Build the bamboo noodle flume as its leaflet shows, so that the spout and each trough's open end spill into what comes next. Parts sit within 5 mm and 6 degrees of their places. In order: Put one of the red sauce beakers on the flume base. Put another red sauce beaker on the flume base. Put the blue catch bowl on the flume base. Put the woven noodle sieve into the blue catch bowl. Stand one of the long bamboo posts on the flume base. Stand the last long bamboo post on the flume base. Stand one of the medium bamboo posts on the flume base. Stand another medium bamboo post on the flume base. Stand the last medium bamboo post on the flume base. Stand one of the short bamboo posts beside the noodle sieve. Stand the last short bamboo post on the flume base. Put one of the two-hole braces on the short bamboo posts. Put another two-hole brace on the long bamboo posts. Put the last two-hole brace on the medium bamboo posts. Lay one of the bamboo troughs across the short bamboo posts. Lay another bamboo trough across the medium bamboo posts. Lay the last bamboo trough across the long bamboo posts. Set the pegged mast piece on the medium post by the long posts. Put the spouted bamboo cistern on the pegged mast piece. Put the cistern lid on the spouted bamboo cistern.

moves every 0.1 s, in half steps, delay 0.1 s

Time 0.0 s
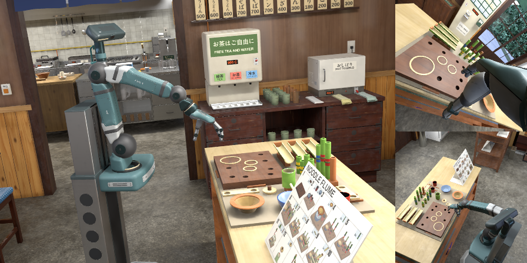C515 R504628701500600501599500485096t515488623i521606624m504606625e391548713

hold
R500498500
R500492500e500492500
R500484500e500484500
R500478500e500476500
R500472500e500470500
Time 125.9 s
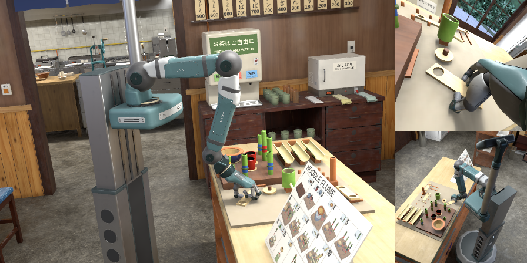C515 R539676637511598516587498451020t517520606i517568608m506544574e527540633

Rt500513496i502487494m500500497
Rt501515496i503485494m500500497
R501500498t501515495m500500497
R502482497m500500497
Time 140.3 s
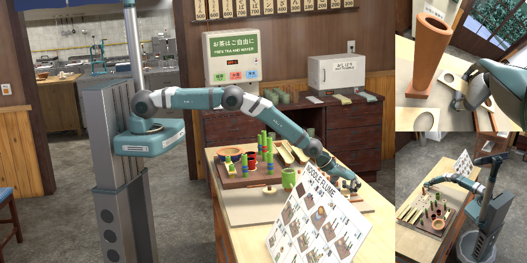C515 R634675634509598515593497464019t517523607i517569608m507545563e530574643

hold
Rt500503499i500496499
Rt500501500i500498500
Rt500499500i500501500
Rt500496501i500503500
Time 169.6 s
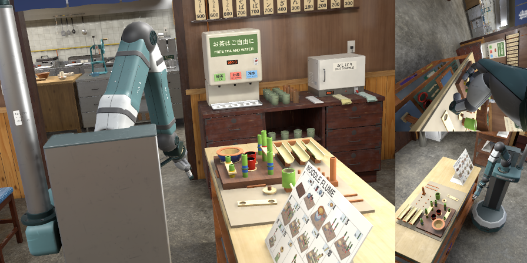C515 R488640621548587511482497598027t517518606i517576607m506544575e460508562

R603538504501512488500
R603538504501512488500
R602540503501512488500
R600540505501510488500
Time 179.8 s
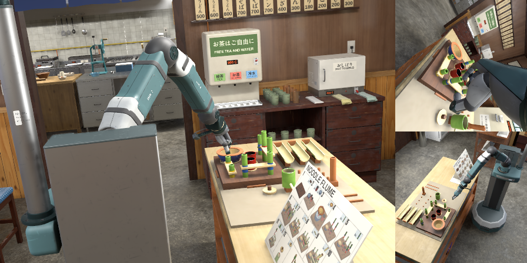C515 R522629654534594503514491599025t516519607i517574607m506544574e473519569

R418468446500514523500
R417468448500514523500
R417470448500514523500
R417470448498512522500
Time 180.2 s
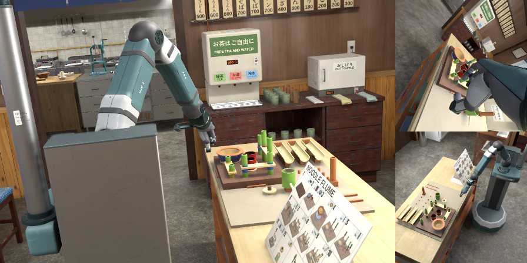C515 R504622642519598502525493596025t516519607i517574607m506544574e464507559

R415472446498508519500
R412474447498506516500
R412478447497502513500
R414484448499498512500
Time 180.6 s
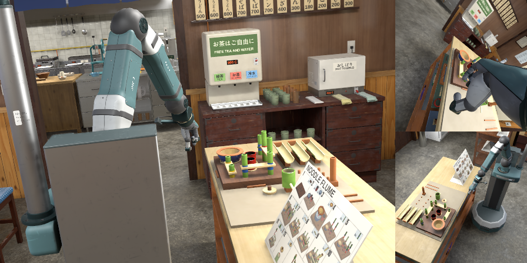C515 R486616630506600501532497595025t516519607i517574607m506544574e455498547

R420494453497494508500
R434504461498492503500
R459512478499494502500
R481514492
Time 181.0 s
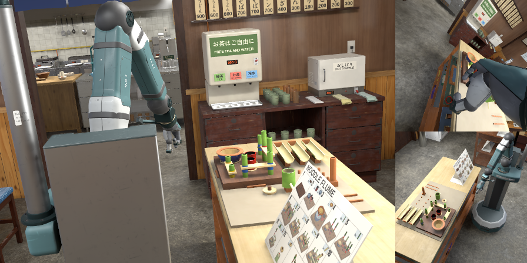C515 R470614619501600500529499596025t516519607i517574607m506544574e448493537

hold
hold
R497500500
R497500500500500500500
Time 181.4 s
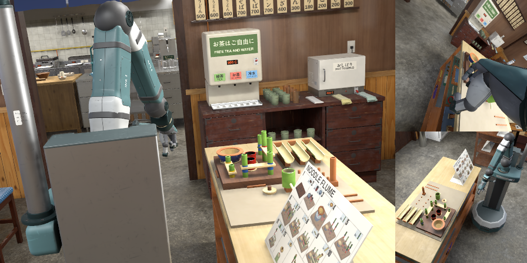C515 R468616618500600500528500596025t516519607i517574607m506544574e448494538

hold
R500500500 B503500500
B509500500
B517500499
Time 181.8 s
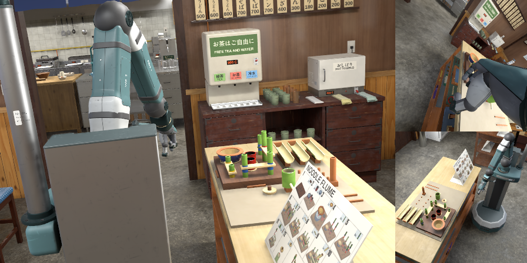C515 R467616618500600500528500596025t516519607i517574607m506544574e448494538

B524500498
B530500497
B536500496
B542500496
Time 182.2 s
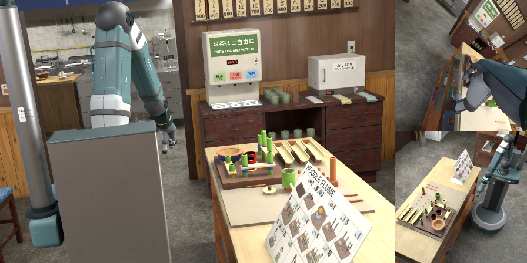C515 R467616628500600500528500596025t516519607i517574607m506544574e447494548

B547500495
B553500495
B557500495
B561500495
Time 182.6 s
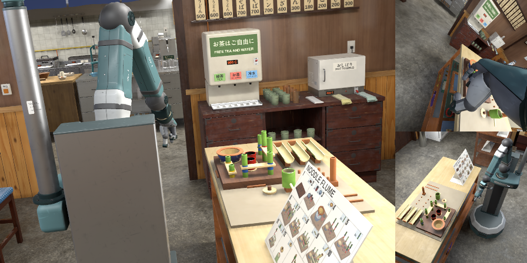C515 R466616648500600500529500596025t516519607i517574607m506544574e445494567

B564499494
B567499493
B570499495
B572500496
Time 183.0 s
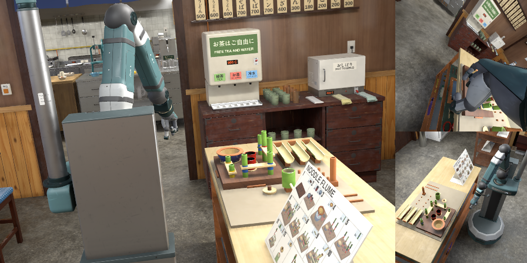C515 R465616678500600500532500595025t516519607i517574607m506544574e443494602

B573500495
B572499494
B572499493
B572500495
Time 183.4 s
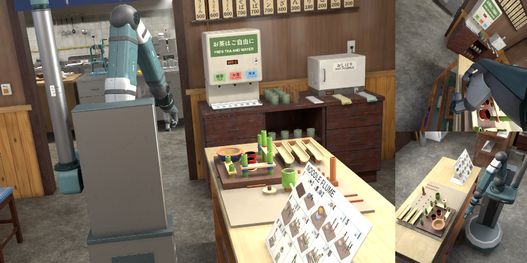C515 R465616706500600500533500594025t516519607i517574607m506544574e441494626

B570500495
B569500494
B566499494
B563500494
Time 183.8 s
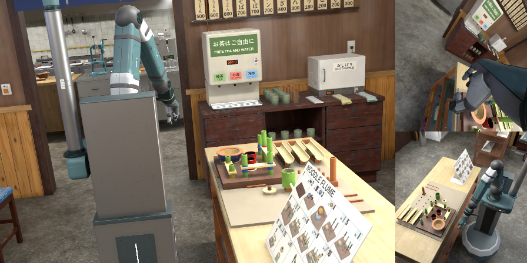C515 R465616736500600500534500594025t516519607i517574607m506544574e440494657

B558500496
B555500496
B549500495
B544500496
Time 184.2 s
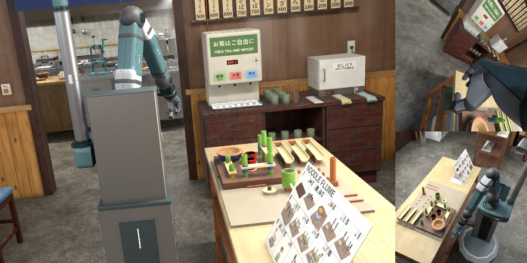C515 R465616761500600500536500593025t516519607i517574607m506544574e439494682

B538500496
B533500497
B526500498
B519500498
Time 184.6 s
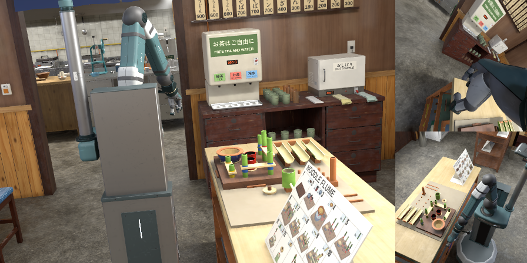C515 R466616779500600500537500593025t516519607i517574607m506544574e439494702

B513500499
B507500500
hold
hold
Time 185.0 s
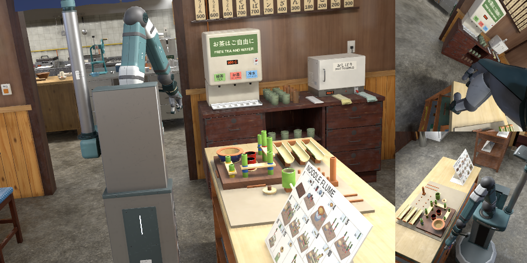C515 R466616784500600500537500593025t516519607i517574607m506544574e439494706

hold
B500500498
B500500492
B500500484
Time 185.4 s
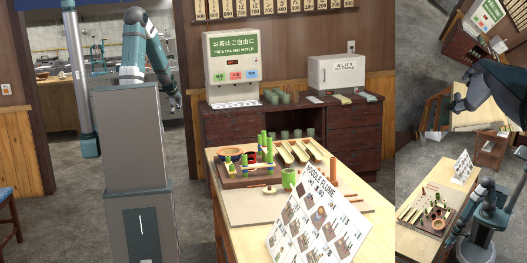C515 R467616784500600500537500593025t516519607i517574607m506544574e439494706

B500500477
B500500471
R502500501 B500500464
B500500457
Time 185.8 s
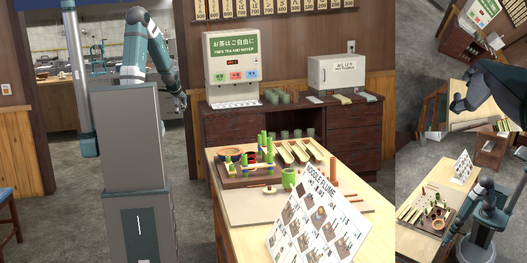C515 R475616781500600500544500590025t516519607i517574607m506544574e443494705

R501500498 B500500451
B500500445
B500500440
B500500435
